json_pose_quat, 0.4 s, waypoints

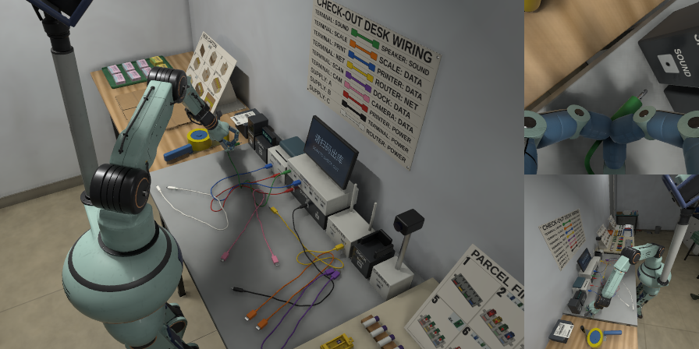R 516 469 38, 54 -4 -84, 38 -88 29, 1, tips 0 -8 133, 6 4 130, -7 7 134. Base. Camera -78 -919 1112, 36 68 -63, 88 -47 0
{"arm": {"position": [0.516, 0.469, 0.038], "rotation": [0.087, 0.931, 0.229, 0.270], "gripper": 0.001, "thumb": [0.000, -0.008, 0.133], "index": [0.006, 0.004, 0.130], "middle": [-0.007, 0.007, 0.134]}, "base": [0.000, 0.000, 0.000]}

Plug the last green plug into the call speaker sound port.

{"arm": {"position": [0.538, 0.469, 0.029], "rotation": [0.084, 0.930, 0.231, 0.273], "gripper": 0.000, "thumb": [0.000, -0.002, 0.129], "index": [0.003, 0.002, 0.128], "middle": [0.000, 0.000, 0.128]}}
